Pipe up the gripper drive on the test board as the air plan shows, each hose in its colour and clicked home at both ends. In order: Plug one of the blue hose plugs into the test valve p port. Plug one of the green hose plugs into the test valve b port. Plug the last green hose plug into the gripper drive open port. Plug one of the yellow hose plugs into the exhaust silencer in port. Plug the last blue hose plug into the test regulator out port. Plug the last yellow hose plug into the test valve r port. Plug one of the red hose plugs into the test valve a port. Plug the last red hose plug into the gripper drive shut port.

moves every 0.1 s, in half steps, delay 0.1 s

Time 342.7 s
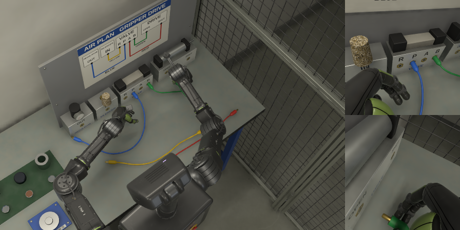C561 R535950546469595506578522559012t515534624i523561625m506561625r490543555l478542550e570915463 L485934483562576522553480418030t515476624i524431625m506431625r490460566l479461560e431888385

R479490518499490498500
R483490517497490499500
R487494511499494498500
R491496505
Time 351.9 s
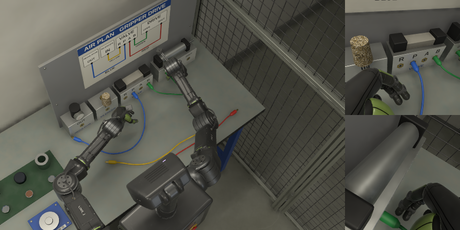C561 R529950551470595502573521565027t515526624i524568625m506568625r490540566l478540559e563911467 L484934483562576522553480418030t515476624i524431625m506431625r490460566l479461560e431888385

hold
hold
hold
Re504490505
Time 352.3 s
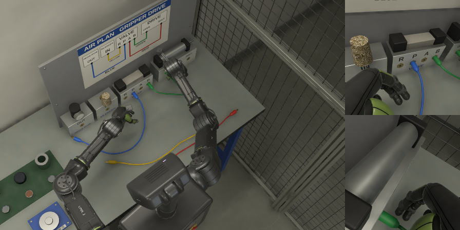C561 R529950551470595502573521565027t515526624i524568625m506568625r490540566l479539560e563912467 L485934483562576522553480418030t515476624i524431625m506431625r490460566l479461560e431888385

Re516478509
R501496497e521470512
Re519468512
Re517466513
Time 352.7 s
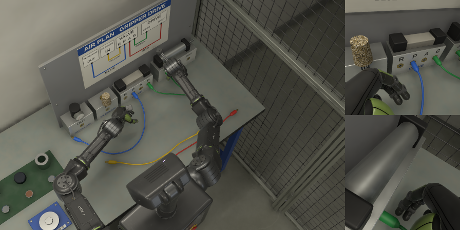C561 R529950551470595502573521565027t515526624i524568625m506568625r490540566l479539560e567908468 L485934483562576522553480418030t515476624i524431625m506431625r490460566l479461560e431888385

Re515466512
Re512466511
R501496496e510468509
Re508468510
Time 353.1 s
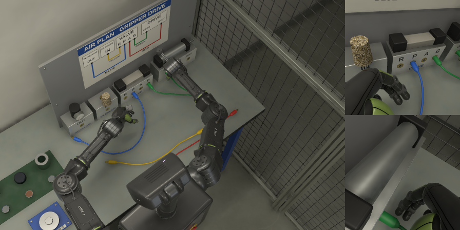C561 R529950551470595502573521565027t515526624i524568625m506568625r490540566l479539560e571900471 L485934483562575522553480418030t515476624i524431625m506431625r490460566l479461560e431888385

Re505468509
R503496497e501468510
Re501470508
Re500472506
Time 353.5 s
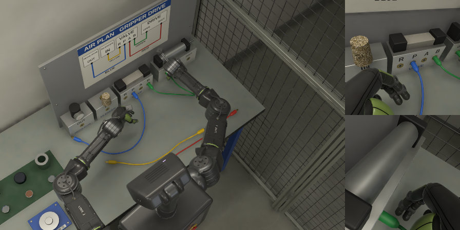C561 R529950551470595502573521565027t515526624i524568625m506568625r490540566l479539560e573893472 L485934483562575522553480418030t515476624i524431625m506431625r490460566l479461560e431888385

Re496472508
Re496472506
Re494472506
Re492470507
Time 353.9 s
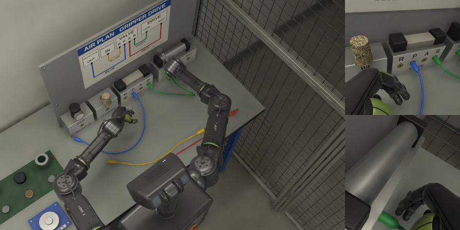C561 R529950551470595502573521565027t515526624i524568625m506568625r490540566l479539560e574887474 L485934483562575522553480418030t515476624i524431625m506431625r490460566l479461560e431888385

Re488474508
R501496496e489472506
Re487474506
Re489476504
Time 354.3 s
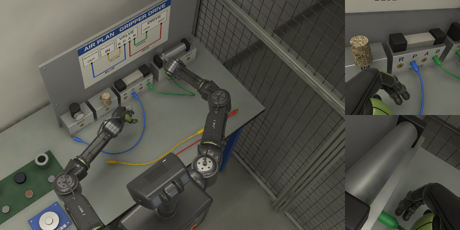C561 R529950551470595502573521565027t515526624i524568625m506568625r490540566l479539560e573880475 L485934483562575522553480418030t515476624i524431625m506431625r490460566l479461560e431888385

Re485474505
R501496497e483476506
hold
hold
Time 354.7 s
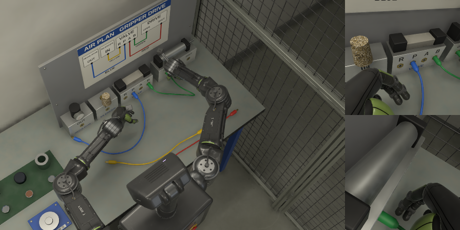C561 R529950551470595502573521565027t515526624i524568625m506568625r490540566l479539560e571874475 L485934483562575522553480418030t515476624i524431625m506431625r490460566l479461560e431888385

hold
hold
R510474492t500498500i500502500m500502500 L483496483
R515450482 L461496467
R503440454504500501500i500501500 L440496449
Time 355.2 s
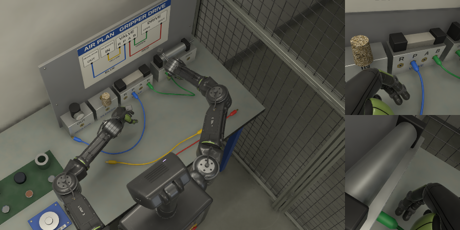C561 R530948551470595502573521565027t515526624i524568625m506568625r490540566l479539560e572873475 L483934482562576522553480418030t515476624i524431625m506431625r490460566l479461560e429888383

R484442425509496501500 L428498438e438494443
R468458409513490500500 L422498434
R456474403516484499500 L423498436
R449484403518480498500e520498491 L423500438
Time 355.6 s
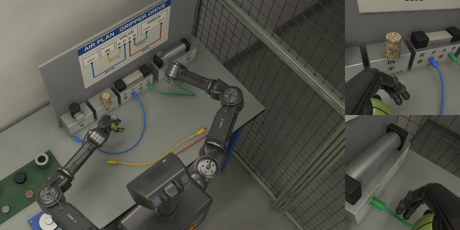C561 R528937538470595507570517569030t515524624i524569625m506570625r490540566l479539560e585869471 L469934470562575522554480418030t515476624i524431625m506431625r490460566l479461560e416887371

R449490403519480500500e509494495 L423498438
R449492401519480500500 L423498436
R449490401519480500500 L423498436e464490428
R449492401515480499500 L423498436e469484428
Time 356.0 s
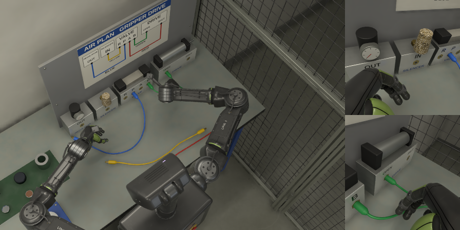C561 R517934517469594517559505580030t515524624i524569625m506570625r490540566l479539560e588869470 L452934456562575522554480418030t515476624i524431625m506431625r490460566l479461560e406887355

R447494404513480500500 L423498436
R448496406511480500500 L424500435
R448496406508480499500 L423498438
R448496406506480498500e431496520 L423498438501500502500
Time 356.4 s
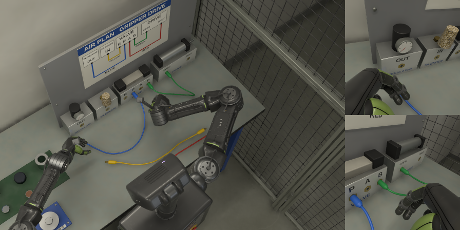C561 R505933497466591523547495588030t515524624i524569625m506570625r490540566l479539560e581869472 L435934443562575522554479418030t515476624i524431625m506431625r490460566l479461560e399885338

R446496406503480497500e420494519 L425498437
R446498406500480494500e413494518 L439498447
R448500406497480492500e405494512 L455498461
R447502408497480491500e399496508 L476498479
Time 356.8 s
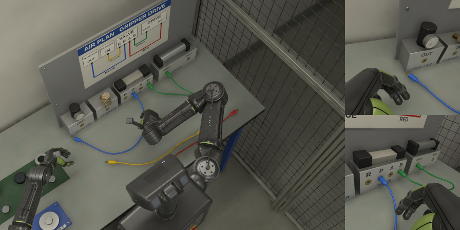C561 R493933476466592520533491594030t515524624i524569625m506570625r490540566l479539560e564868476 L419934430562576522554480418030t515476624i524431625m506431625r490460566l479461560e398885323

R448504410497480491500e394500499
R448512412496480489500e393508491
R448518412496480489500e392516481
R450532416495482487500e396522475
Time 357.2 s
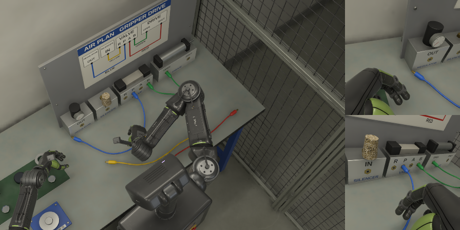C561 R482935456470594513517492598030t515524624i524569625m506570625r490540566l479539560e541868476 L416934428562575522554480418030t515476624i524431625m506431625r490460566l479461560e398884321

R454544423496484489500
R464546440497490491500
R475538460498494494500
R489522481
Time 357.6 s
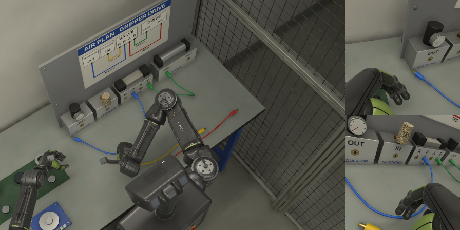C561 R471943440478597508506493600030t515524624i524569625m506570625r490540566l479539560e520875469 L416934427562575522554480418030t515476624i524431625m506431625r490460566l479461560e398885321

R500506494
hold
hold
hold
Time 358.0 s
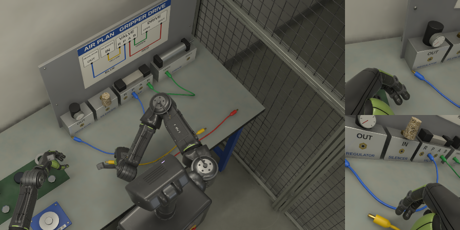C561 R470947437478597507504493600030t515524624i524569625m506570625r490540566l479539560e517878468 L416934427562576522554480418030t515476624i524431625m506431625r490460566l479461560e398884321

hold
R503498501 L504498501
R503498503
hold
R504498501 L504498501
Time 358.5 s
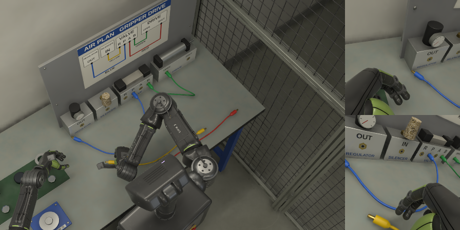C561 R470947437478597507504494600030t515524624i524569625m506570625r490540566l479539560e517878468 L416934428562575522554480418030t515476624i524431625m506431625r490460566l479461560e398885321

hold
hold
R496510508
R490522514
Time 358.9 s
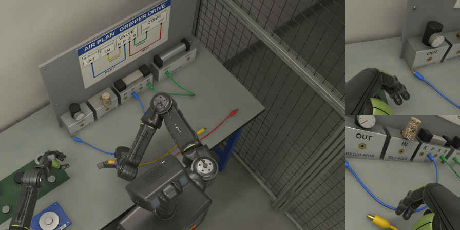C561 R470947438478597507504494600030t515524624i524569625m506570625r490540566l479539560e518878468 L416934428562576522554480418030t515476624i524431625m506431625r490460566l479461560e398885321

R487534517e500510500
R487540517500498500500e496514495
R491540510e494518494
R494532502
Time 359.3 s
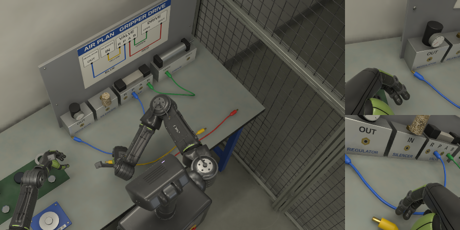C561 R467955441479597507504493600030t515524624i524569625m506570625r490540566l479539560e517880468 L416934428562576522554480418030t515476624i524431625m506431625r490460566l479461560e398884321

R500524500
R502520499
R504512499
hold
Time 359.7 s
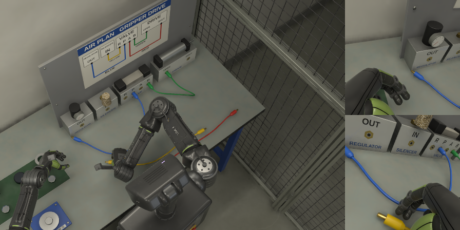C561 R466959441478597507503494600029t515525624i524569625m506570625r490540566l479539560e517884467 L416934427562576522554480418030t515476624i524431625m506431625r490460566l479461560e398884321

Rt500498501
hold
Rt500503501i500494500m500495500
R501504504t500510501i500489500m500489500
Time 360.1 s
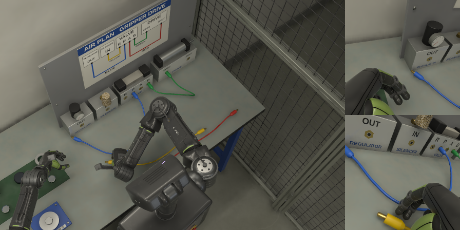C561 R466959441478597506503494600029t515526624i524569625m506570625r490540566l479539560e517884467 L416934428562576522554480418030t515476624i524431625m506431625r490460566l479461560e398884321

R501502504502500499500m500489500
R502502506t501507498i499497499m500498499l500500499
Rt501514496i499494498m500495498r500500497l500500498
R503504503t502518494i498492497m500493497l501500497
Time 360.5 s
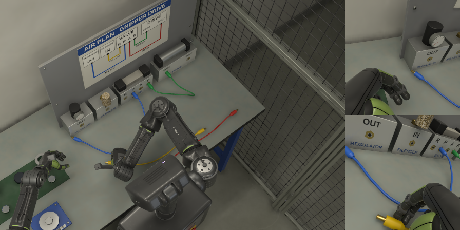C561 R466959441478597507503494600014t515532624i524561625m506561625r490540566l479539559e517884467 L416934428562575522554480418030t515476624i524431625m506431625r490460566l479461560e398885321

Rt501516495i498490497r500500497
Rr500500497l501501497
Rr500500497
Ri499491497l500500498
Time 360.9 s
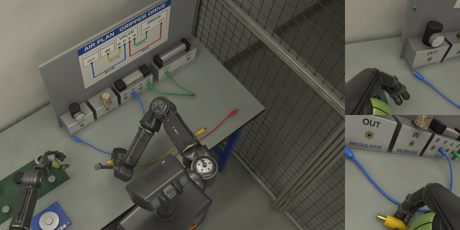C561 R465960442478597507503493600010t515534624i523560625m507559624r490540562l479539556e517884467 L416934428562576522554480418030t515476624i524431625m506431625r490460566l479461560e398884321

Rr500500497l500500498
R504500501
R504498501r500501497l500501498
R503490501
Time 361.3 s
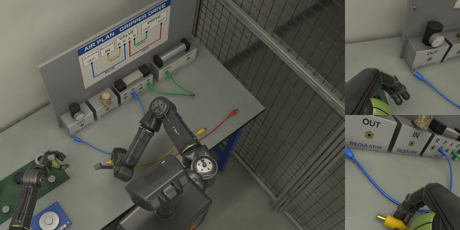C561 R466960442478597507503493600010t515534624i524559625m507559624r490540559l479540553e517884467 L416934428562576522554480418030t515476624i524431625m506431625r490460566l479461560e398884321

R503478501
R501462504501504502500t501509497i499494498m499496498r500501499l500501499
R499450509499510504500e507468508
R491440518498518507500r499501499l500501499
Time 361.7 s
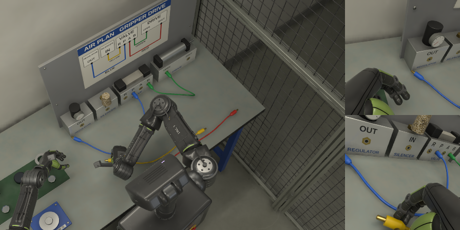C561 R465954442478597508506493600011t514534624i524559625m506559625r490541557l479541552e518882468 L416934428562576522554480418030t515476624i524431625m506431625r490460566l479461560e398884321

R485436529496528508500t502510497r499501499l500501499
R482444546496532508500
R481454562497532510500
R490468574497532510500e525484512
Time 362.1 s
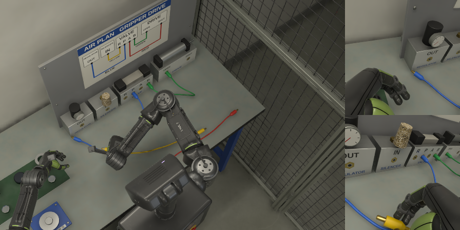C561 R462942451474596510526497596011t515534624i524559625m506559624r490542556l478542551e520875469 L416934428562575522554480418030t515476624i524431625m506431625r490460566l479461560e398884321

R502482580496532508500e530490513
R517494574496532508500e534500513
R529502566496532508500e539508514
R542508555496532506500e541510513
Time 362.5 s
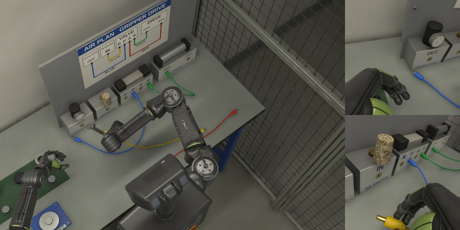C561 R463939467471595514549502587011t515534624i524559625m506559624r490542556l478542551e527873472 L416934428562576522554480418030t515476624i524431625m506431625r490460566l479461560e398884321

R550512546495534504500e538506512
R547516537494534502500e530510508
R539522533492532503500
R516528533492532503500
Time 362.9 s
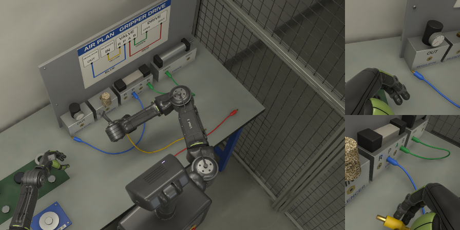C561 R472942477473595517569507572011t515534624i524559625m506559624r490542556l478542551e535876475 L417934428562576522554480418030t515476624i524431625m506431625r490460566l479461560e398885321

R497538533494530502500
R480532534496520501500
R475522532498508501500t502512496m500494497r500501500
R485508518500502500500t502513496i499493498
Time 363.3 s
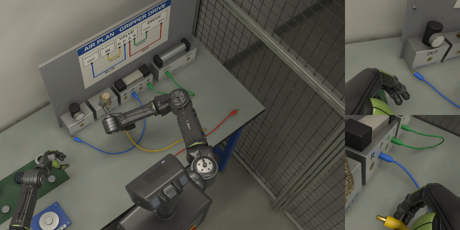C561 R470950485475595517581511558011t515534624i524559625m506559624r490542556l478542551e534881474 L416934428562576522554480418030t515476624i524431625m506431625r490460566l479461560e398885321

R497500503t502515496i498492498m500493497
Rt502512496i499493498m500494497
Rt501510497i499495498m500496498
hold
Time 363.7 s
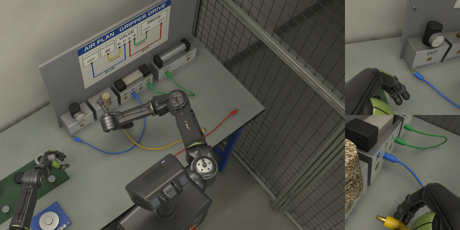C561 R469950487475595517581511557010t515534624i524559625m506559624r490543556l478542551e532881473 L416934428562576522554480418030t515476624i524431625m506431625r490460566l479461560e398885321

R501498502
R493496509497502499500t502510497
R484494516
R482494521497502497500
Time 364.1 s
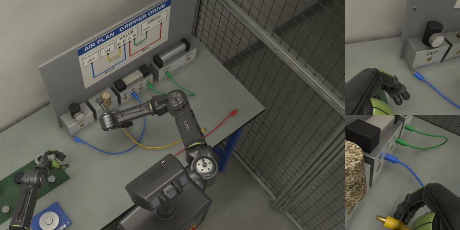C561 R468950488475596517582511556011t515533624i524559625m506559624r490543556l478542551e531881473 L416934428562576522554480418030t515476624i524431625m506431625r490460566l479461560e398885321

R480494522497502497500
R480492522497502499500e471492491
R483492519497502499500
R488494515
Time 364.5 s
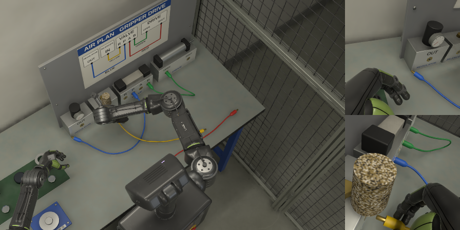C561 R463949493478596515583511555011t515533624i524559625m506559624r490543556l478542551e526881472 L416934428562576522554480418030t515476624i524431625m506431625r490460566l479461560e398885321

R494498508
R498498505
R499498503
R499498503
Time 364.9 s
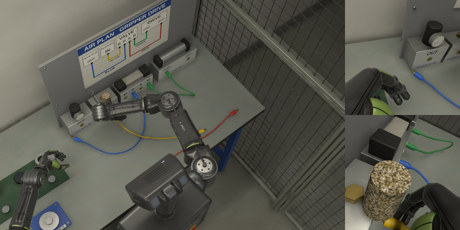C561 R461949495478596514583511555011t515533624i524559625m506559624r490543556l478542551e524880471 L416934428562576522554480418030t515476624i524431625m506431625r490460566l479461560e398885321

R499496504
R498496505
R498498505
R499498503
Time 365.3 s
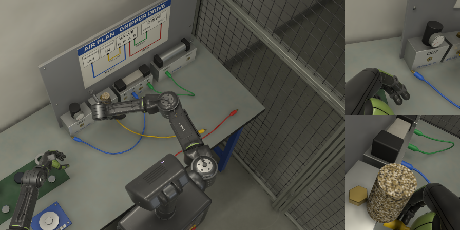C561 R461949496478597514583511555011t515533624i524559625m506559624r490543556l478542551e523880470 L416934428562576522554480418030t515476624i524431625m506431625r490460566l479461560e398885321

Rm499495498
Rt502512496i499494498m499494497
Rt503514496i498493498m499493497
Rt503518494i498491497m500491496
Rt505526489i497487495m500487494
